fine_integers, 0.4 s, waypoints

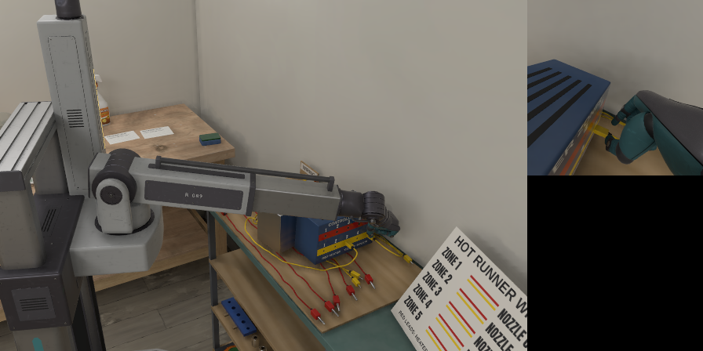R 802 40 932, -13 34 -93, 92 39 1, 3, tips 14 32 121, 16 68 123, 7 33 77, -8 29 71, -17 31 62. Base. Camera 249 -1257 1884, 13 87 -48, 99 -14 1
80195,4037,93236,-15625,-23514,-3029,325,1386,3214,12067,1590,6804,12265,689,3274,7655,-788,2949,7064,-1731,3071,6191,0,0,0

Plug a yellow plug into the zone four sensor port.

82795,1582,93895,-16603,-24649,-2984,776,1445,2769,12138,1483,6703,12265,688,3427,8424,-900,3066,7652,-1749,3247,6927,6,-6,0
